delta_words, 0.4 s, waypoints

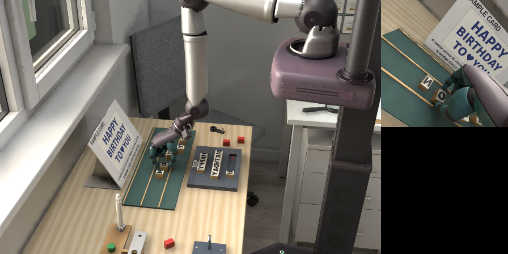R -91 958 1367, 1 100 0, -100 1 5, 18, tips 15 24 124, 15 70 125, 6 43 74, -10 40 66, -21 40 59. Base. Camera 986, 0 51 86, 100 0 0

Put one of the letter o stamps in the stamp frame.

R down 1 close 6t500504500i500496500m500501500r500500500l499500499 B500500500
